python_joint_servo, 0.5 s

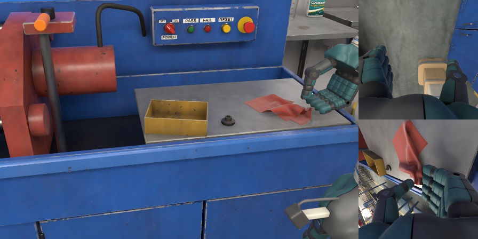R joints -26 31 134 -159 65 20, 376 -347 60, 63 2 -78, -78 9 -62, 22, tips 0 -25 180, 43 22 183, 14 22 183, -14 22 183, -43 22 183. L joints 51 12 48 14 -97 96, 659 242 48, 0 0 -100, 0 -100 0, 156, tips 0 97 180, 43 -93 183, 14 -93 183, -14 -93 183, -43 -93 183. Torso joints 561. Camera 968 536 495, -18 -87 -46, -98 20 1
right.servo_j([-0.453, 0.533, 2.334, -2.775, 1.127, 0.352])
right.gripper.move(0.022)
right.move_thumb(0.000, -0.025, 0.180)
right.move_index(0.043, 0.022, 0.183)
right.move_middle(0.014, 0.022, 0.183)
right.move_ring(-0.014, 0.022, 0.183)
right.move_little(-0.043, 0.022, 0.183)
left.servo_j([0.883, 0.209, 0.838, 0.240, -1.686, 1.674])
left.gripper.move(0.156)
left.move_thumb(0.000, 0.097, 0.180)
left.move_index(0.043, -0.093, 0.183)
left.move_middle(0.014, -0.093, 0.183)
left.move_ring(-0.014, -0.093, 0.183)
left.move_little(-0.043, -0.093, 0.183)
torso.move(0.561)

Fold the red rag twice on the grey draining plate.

right.servo_j([-0.038, 0.898, 2.087, -2.282, 1.646, 0.418])
right.gripper.move(0.043)
right.move_thumb(0.000, -0.038, 0.180)
right.move_index(0.043, 0.035, 0.183)
right.move_middle(0.014, 0.035, 0.183)
right.move_ring(-0.014, 0.035, 0.183)
right.move_little(-0.043, 0.035, 0.183)
left.servo_j([0.880, 0.210, 0.844, 0.241, -1.688, 1.674])
